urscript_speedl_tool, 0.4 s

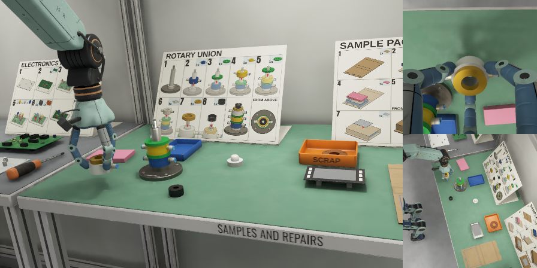R -263 289 826, 0 100 0, -61 0 79, 47, tips 0 -32 146, 28 16 146, -27 16 147. Camera 352, -3 28 96, 100 9 0

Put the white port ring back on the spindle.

speedl(in_tool([-0.011, -0.002, -0.128, 0.00, 0.00, 0.00]), a=5)
rq_move(197)
set_thumb([0.000, 0.000, 0.000])
set_index([0.000, 0.000, 0.000])
set_middle([-0.001, -0.002, -0.001])
